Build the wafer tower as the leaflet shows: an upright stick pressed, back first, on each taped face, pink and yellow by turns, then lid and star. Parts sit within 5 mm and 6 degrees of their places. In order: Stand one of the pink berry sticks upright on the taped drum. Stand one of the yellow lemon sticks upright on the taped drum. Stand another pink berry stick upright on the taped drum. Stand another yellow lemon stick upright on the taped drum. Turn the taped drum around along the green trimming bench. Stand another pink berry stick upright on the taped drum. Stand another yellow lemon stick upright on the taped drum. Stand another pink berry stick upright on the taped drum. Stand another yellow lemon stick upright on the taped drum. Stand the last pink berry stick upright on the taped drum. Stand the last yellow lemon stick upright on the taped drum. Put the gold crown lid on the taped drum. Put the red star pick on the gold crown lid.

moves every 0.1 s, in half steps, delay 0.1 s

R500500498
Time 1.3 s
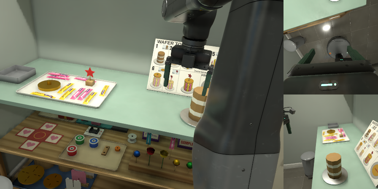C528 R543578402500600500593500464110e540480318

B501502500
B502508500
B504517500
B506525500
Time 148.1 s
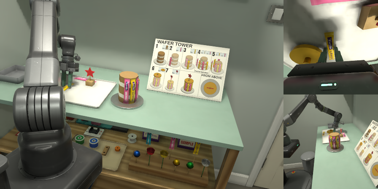C528 R412641516499595468597493476023e417529461

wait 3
R502482494504502504500
R504466492508502506500
R508462494514504509500
R512470491519506513500
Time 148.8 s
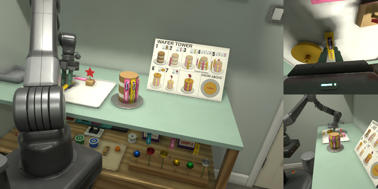C528 R412637516496596473597497475023e420523457

R517470487525508517500
R525468483529510519500
R529468479531512517500
R529472479531514515500
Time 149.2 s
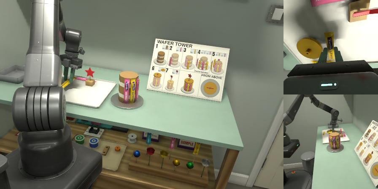C528 R417631513482598492594515470023e428509446

R533474478533516510500
R541476478532518508500
R543480474532518506500
R545484474532518502500
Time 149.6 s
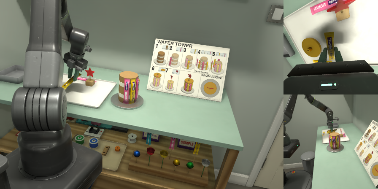C528 R424625508475595519588531464023e434498435

R549482472532520498500
R553482471532520496500
R555484469532520492500
R555486467529520489500
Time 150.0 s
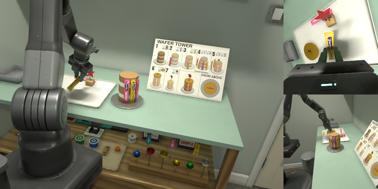C528 R435622503480587545583539460023e438492425

R551486470527518487500
R547488474523514487500
R547490476521514485500
R553492473523518481500
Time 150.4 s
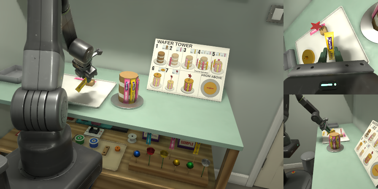C528 R446619497495578563581540457023e439489420

R557490469525518479500
R559490467523518475500
R557492467521520473500
R559496469517520471500
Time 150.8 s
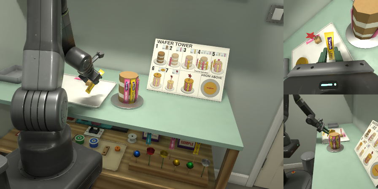C528 R458617490517564575582534453023e438490421

R559498471515520469500
R559500473513520469500
R555502475510518467500
R551506476508518468500
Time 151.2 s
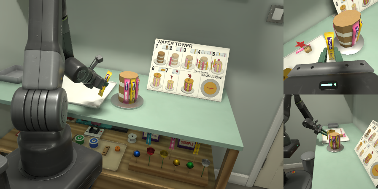C528 R471617484541550577580520444023e436496431

R545510478504516468500
R541510484503514472500
R536512490503514476500
R528518499503510482500
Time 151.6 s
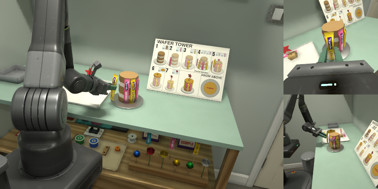C528 R481619480559536572576505435023e435506444

R518518505501506488500
R514510509
R510504508
R506502506
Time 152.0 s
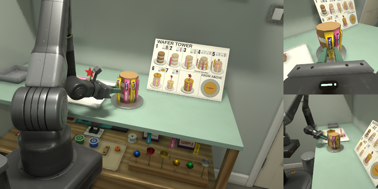C528 R485622482565530570574500432023e436511450

hold
hold
hold
R500500502500504500500
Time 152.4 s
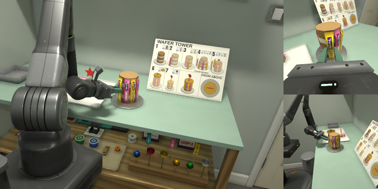C528 R485622483564531570574500432023e436511450

R500500504500506498500
R502500506
R506500508
R508500510
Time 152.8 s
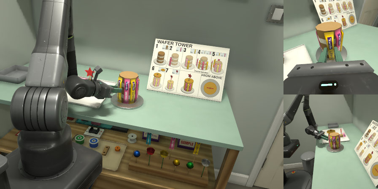C528 R486622484567530568572499430023e436511450

R508500510
R506500506
R504502504
R504502502
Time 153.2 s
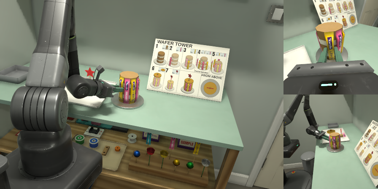C528 R487623486567530568572499431023e438512450

R506502504
R506504504
hold
R502506500
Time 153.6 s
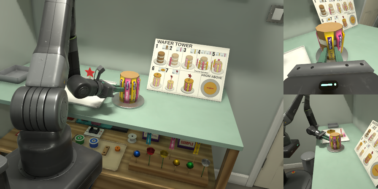C528 R488623487567529569572499431023e438512451

R502508500
hold
R504506502498500502515
R504506502496500502507
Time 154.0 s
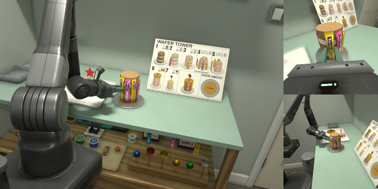C528 R488623487567529569572499431023e438513451

R506506504
hold
hold
R500500498
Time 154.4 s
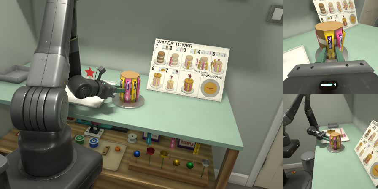C528 R488624487567531568572499430030e439512451

hold
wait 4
R498496492
R493494486
R487492481
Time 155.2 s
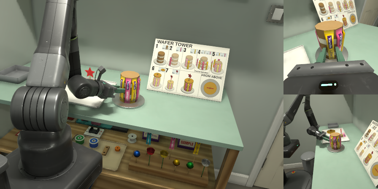C528 R488624486566531568572499431030e438512451

R483490477
R481488477502498508500
R479488481503496518470
R475488483503494526500
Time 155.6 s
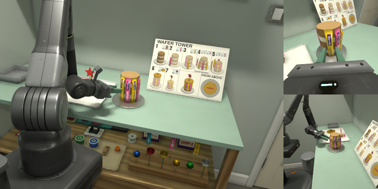C528 R484622482564533569573502431030e436508446

R469486487503494530500
R466484494506492532500
R460484502506492534500
R458486510506494536500
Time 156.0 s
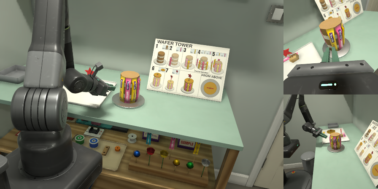C528 R476618481550545574573524436000e436498435

R459486516506494536500
R459486522506494536500
R459488526506496536500
R459488528504498538500
